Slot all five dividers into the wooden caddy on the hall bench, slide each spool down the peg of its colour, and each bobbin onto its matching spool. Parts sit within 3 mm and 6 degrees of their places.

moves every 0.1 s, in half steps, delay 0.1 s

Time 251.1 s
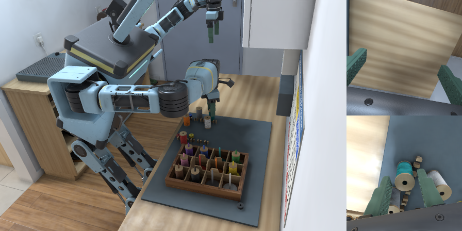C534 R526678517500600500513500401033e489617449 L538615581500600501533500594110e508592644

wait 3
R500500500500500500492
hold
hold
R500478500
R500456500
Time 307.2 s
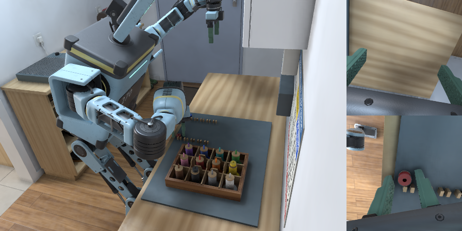C534 R488686490500600500600500503033e471629415 L538615581500600501533499594110e508592644

hold
R500498500500500500481
hold
R500500500
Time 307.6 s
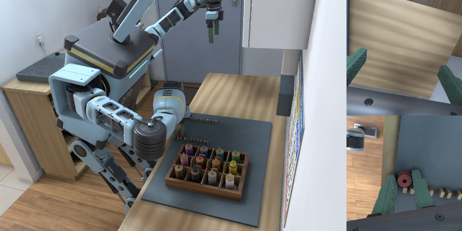C534 R488686490500600500600500503018e471629415 L538615581500600501533500594110e508592644

hold
hold
R500500500500500500493
R500500500500500500504
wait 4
R500476500
R501452494e499466494
R508432473e485452477
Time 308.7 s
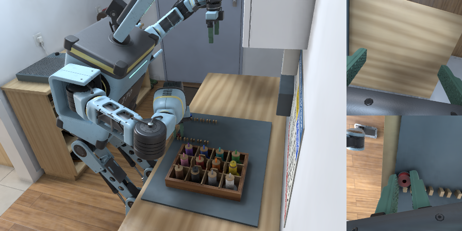C534 R488683490500600500600500503018e471626414 L538615581500600501533499594110e508592644

R518424450e469450463
R526436425
R530452410
R532468400
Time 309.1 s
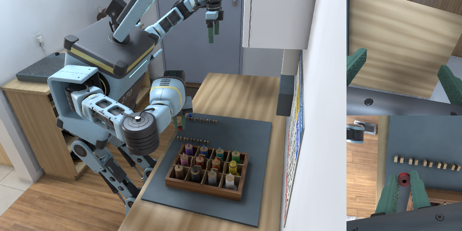C534 R493668477500600500600500503018e461618404 L538615581500600501533500594110e508592644

R536478396
R536486396
R534492398
R534498400
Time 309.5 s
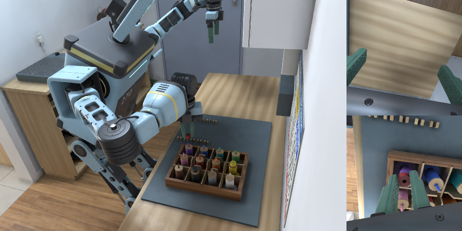C534 R500664455500600501600500503018e449617396 L538615581500600501533500594110e508592644

R531504408
R523506431
R515506456e487496494
R509504479498500500500
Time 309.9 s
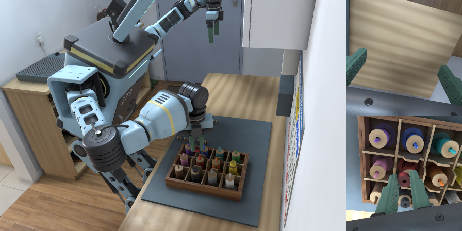C534 R506665438500600501600500503018e443617393 L538615581500600501533500594110e508592644

hold
hold
hold
R500504502
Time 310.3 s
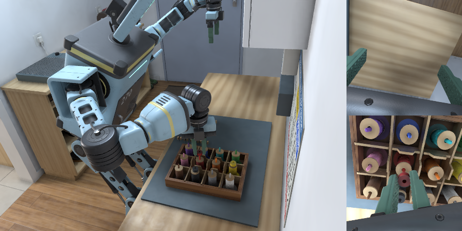C534 R507665436500600500600500503018e443617393 L538615581500600501533500594110e508592644

R500510502
R500514502
R500516502
R500518500
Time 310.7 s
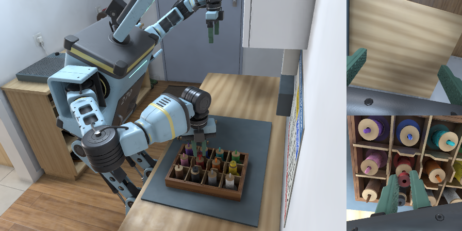C534 R507668437500600500600500503018e443618393 L538615581500600501533499594110e508592644

R500520500
R500516500
R498512500
hold
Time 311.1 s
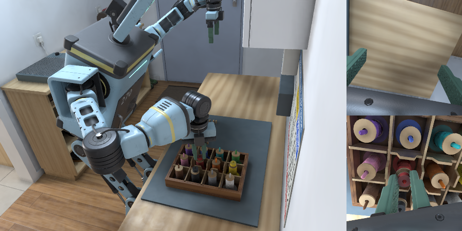C534 R507671437500600500600500503018e443620393 L538615581500600501533499594110e508592644

R500502500
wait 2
R500500500500500500515
R500500500500500500511
hold
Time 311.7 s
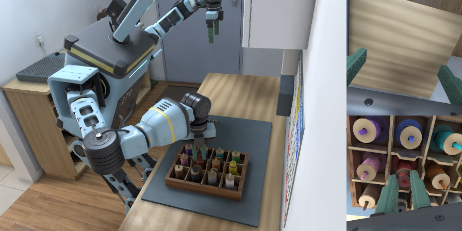C534 R507671437500600500600500503030e443620393 L538615581500600501533499594110e508592644

hold
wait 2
R500484502
R501470508500500500503
R498468536500502500500
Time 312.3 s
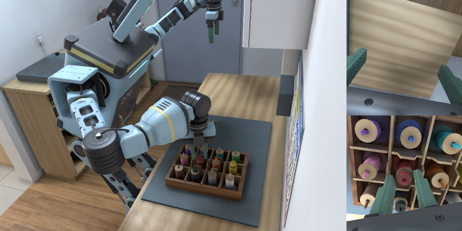C534 R507668437501600500600499503029e443618393 L538615581500600501533499594110e508592644

R497478568500504500500
R498488593500506500500
R496496603500508500500e558492533
R496504607500508500500e564492542
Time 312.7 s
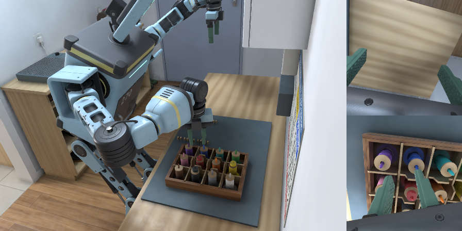C534 R506665455500600500600500498032e454617399 L538615581500600501533499594110e508592644

R496506607500506500500
R494512606502506500500
R496512607502508500500
R496514605500508500500
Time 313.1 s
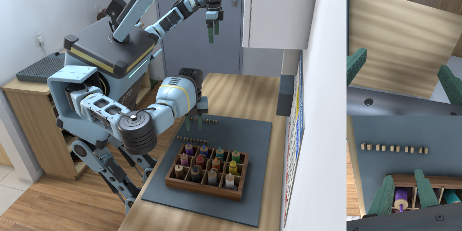C534 R505667478500600500600500493032e468617411 L538615581500600501533499594110e508592644

R496516605500506500500
R496518605502506500500
R496520605502506500500e552504579
R496524605500506500500
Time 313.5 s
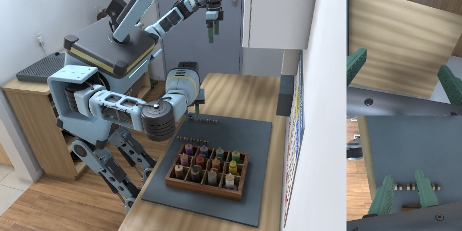C534 R503671501500600500599500488032e481619428 L538615581500600501533499594110e508592644

R494526602500506498500
R495528596502506498500
R495532584502506500500
R497530558
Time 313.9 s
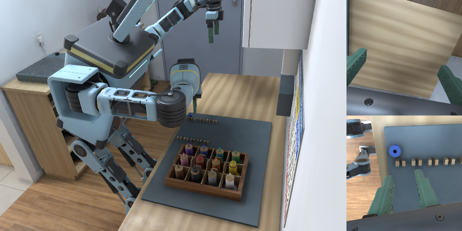C534 R502677522500600500599500483032e488623446 L538615581500600501533499594110e508592644

R499526534500502498500
R500516514
hold
hold
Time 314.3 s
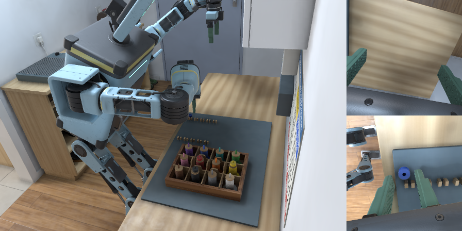C534 R502681527500600500598500482032e489625450 L538615581500600501533499594110e508592644

R500506500
R498514500
R498522498
R500524498
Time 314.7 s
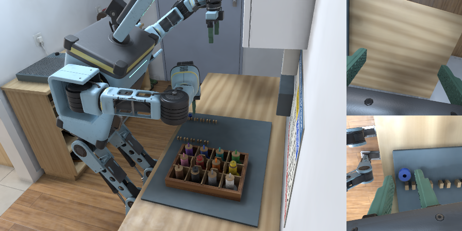C534 R502683526501600500598499482032e489626450 L538615581500600501533500594110e508592644

R500518500
R500510500
hold
hold
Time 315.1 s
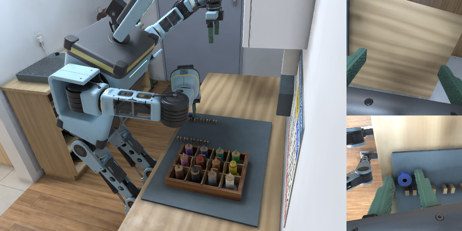C534 R502686526500600500598500482032e489628450 L538615581500600501533500594110e508592644

R500500500500500500481
hold
hold
hold
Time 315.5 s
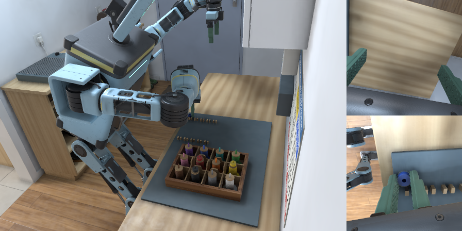C534 R502686526500600500598500482018e489628450 L538615581500600501533500594110e508592644

hold
R500500500500500500493
R500500500500500500504
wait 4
R500482500
R501464494
R505454470
R507456442
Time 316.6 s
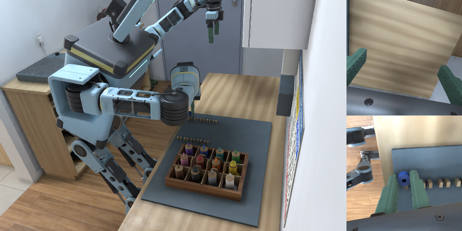C534 R502680524501600500598499482018e489624447 L538615582500600501533500594110e508592644

R511460419
R511466405500500502500
R511470401
R512476399
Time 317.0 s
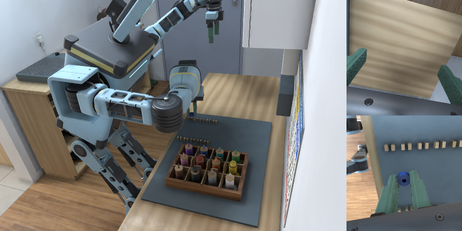C534 R505672504500600500598500482018e482620430 L538615581500600501533500594110e508592644

R512478399
R512480399
R512482397
R512484397
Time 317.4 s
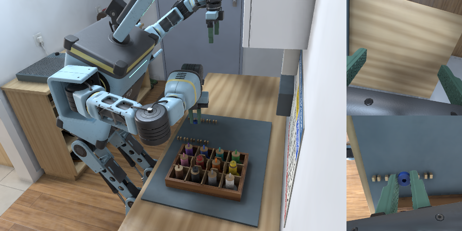C534 R508668482500600500598500482018e471618414 L538615581500600501533500594110e508592644

R512484397
R512486399e445488451
R513490403e448488457
R512494411
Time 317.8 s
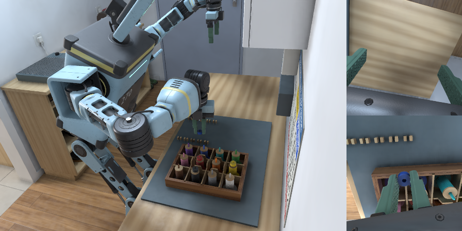C534 R511665460500600500598500482018e459616403 L538615581500600501533500594110e508592644

R506500434
R504504458
R503504480
hold
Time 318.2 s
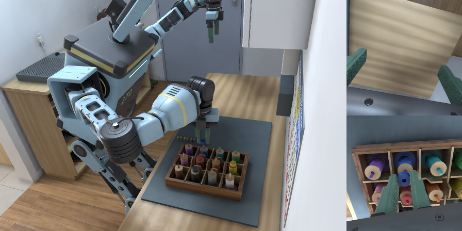C534 R512665450500600500598500482018e454617399 L538615581500600501533500594110e508592644

hold
R500504500
R500510498
R500514498
R500516500
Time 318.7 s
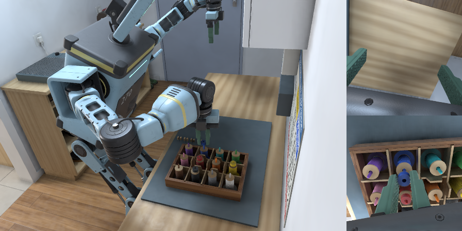C534 R512666450500600500598500482018e454617399 L538615581500600501533500594110e508592644

R500518502
R500518500
R500516500
R500512500
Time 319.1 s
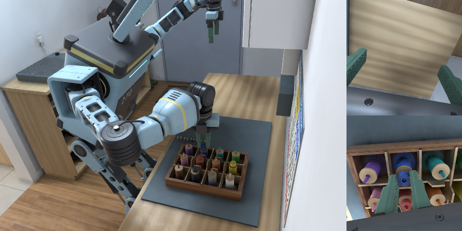C534 R512670450500600500598500482018e454619399 L538615581500600501533499594110e508592644

R500506500
hold
hold
R500500500500500500514
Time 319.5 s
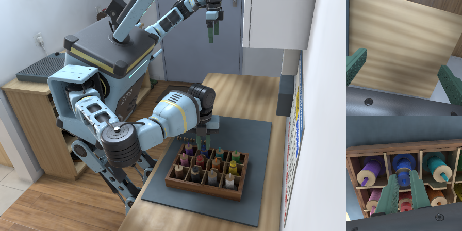C534 R512671450500600500598500482018e454620399 L538615581500600501533499594110e508592644

R500500500500500500510
hold
hold
hold
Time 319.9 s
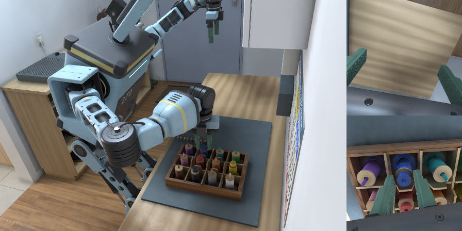C534 R512671450500600500598500482028e454620399 L538615581500600501533499594110e508592644

hold
R500482500
R498466502500500500531
R484458510
R467458519
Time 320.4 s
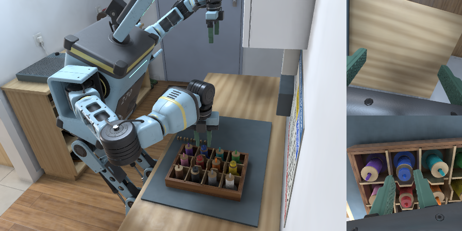C534 R510666451500600500598500482044e453617399 L538615581500600501533500594110e508592644

R445458530
R427460541e481476489
R418464544e483472491
R418468544
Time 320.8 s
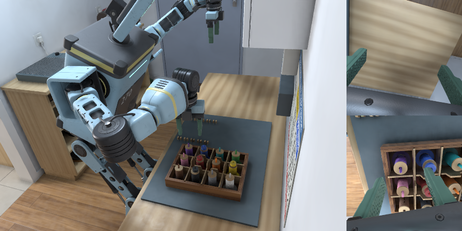C534 R496657458501600500598499482059e450612397 L538615581500600501533500594110e508592644

R423474543
R429478540
R445488530
R464496521
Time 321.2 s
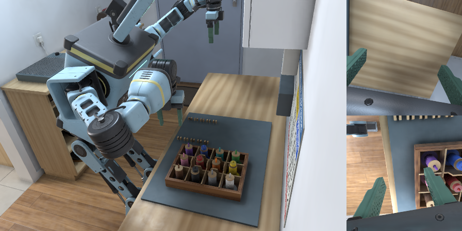C534 R481652466501600499598499482059e449609397 L538615581500600501533500594110e508592644

R484500512
R495500503
hold
hold
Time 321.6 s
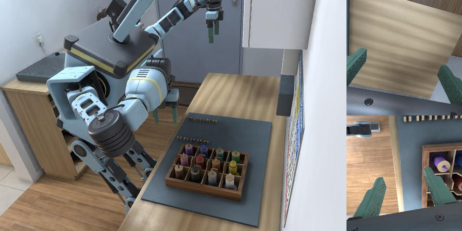C534 R479652467500600500598500482059e450609397 L538615581500600501533500594110e508592644

hold
hold
hold
hold
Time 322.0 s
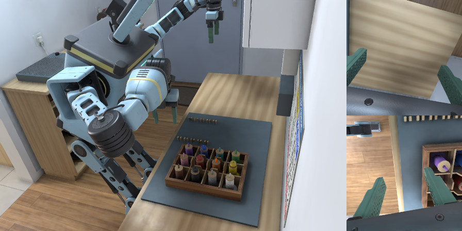C534 R479652467500600500598500482059e449609397 L538615581500600501533499594110e508592644

hold
hold
hold
hold
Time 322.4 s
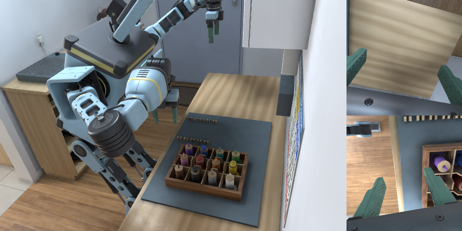C534 R479652467500600500598500482059e449609397 L538615581500600501533499594110e508592644

done
